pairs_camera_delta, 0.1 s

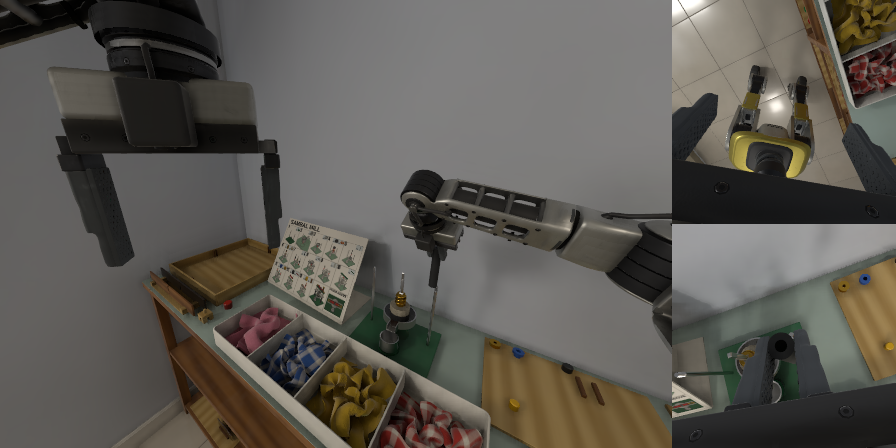R 242 70 538, 43 61 67, 73 20 -65, 19. L -118 14 198, 0 95 30, 96 -9 28, 110. Base. Camera 1388, 0 -95 -30

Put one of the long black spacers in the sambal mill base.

R: position x=+15 y=-4 z=+15 rotation rx=+0.0 ry=+0.0 rz=+0.1 grip=-19 | L: position x=+0 y=+0 z=+0 | base forward=+0 left=+0 turn_left=+0.0
